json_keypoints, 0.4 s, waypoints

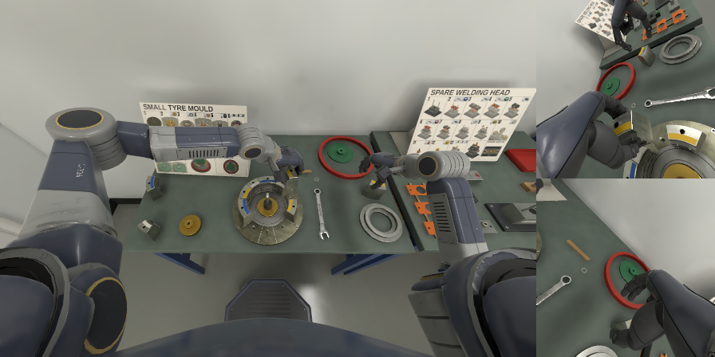R 470 -344 172, 0 0 -100, 98 18 0, 54, tips 15 12 124, 23 81 126, 6 81 125, -10 40 66, -21 39 59. L 473 -72 176, 1 -4 -100, -45 89 -4, 34, tips 15 -22 124, 24 -71 125, 6 -71 126, -10 -43 56, -22 -42 50. Base. Head 0 56. Camera 106 -2 704, 56 0 -83, 0 -100 0
{"right": {"points": [469.7, -343.8, 291.6, 433.3, -350.2, 171.6, 506.1, -337.1, 171.6], "thumb": [15.1, 12.3, 124.2], "index": [23.2, 81.2, 125.9], "middle": [6.2, 81.4, 125.4], "ring": [-10.1, 40.2, 66.1], "little": [-21.3, 38.7, 59.2]}, "left": {"points": [472.4, -67.2, 296.2, 461.3, -47.6, 175.2, 485.7, -95.5, 177.2], "thumb": [15.1, -22.4, 123.9], "index": [23.6, -71.2, 125.4], "middle": [6.4, -71.2, 125.5], "ring": [-9.9, -42.9, 55.9], "little": [-22.0, -41.8, 50.4]}, "base": [0.0, 0.0, 0.000], "head": [0.002, 0.972]}

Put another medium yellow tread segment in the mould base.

{"right": {"points": [469.4, -343.6, 291.7, 433.0, -350.0, 171.7, 505.8, -337.0, 171.7], "thumb": [14.9, 12.5, 124.2], "index": [23.0, 81.5, 125.9], "middle": [6.5, 81.7, 124.7], "ring": [-10.2, 40.3, 65.6], "little": [-21.0, 38.7, 59.3]}, "left": {"points": [465.8, -95.3, 246.2, 460.0, -83.0, 125.3, 474.2, -119.3, 127.3], "thumb": [18.1, -64.4, 105.9], "index": [20.8, -46.0, 117.2], "middle": [5.4, -48.0, 115.9], "ring": [-10.0, -43.1, 55.8], "little": [-21.6, -41.9, 50.3]}}
